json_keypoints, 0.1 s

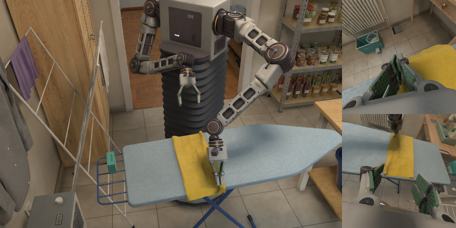R 346 187 1043, 56 47 -69, 64 -77 -1, 80. L 620 520 914, 51 43 -74, 65 -76 1, 2. Camera 1423 896 1917, -64 -49 -59, -59 81 -3
{"right": {"points": [279.5, 130.6, 1124.8, 314.0, 225.7, 1043.0, 378.3, 148.7, 1042.2]}, "left": {"points": [557.9, 468.9, 1003.4, 626.7, 512.1, 914.4, 612.6, 528.8, 914.2]}}

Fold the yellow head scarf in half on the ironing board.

{"right": {"points": [279.0, 128.6, 1126.3, 313.5, 223.4, 1044.2, 377.7, 146.3, 1043.5]}, "left": {"points": [558.1, 469.0, 1003.0, 626.3, 512.9, 914.0, 613.4, 528.2, 913.9]}}
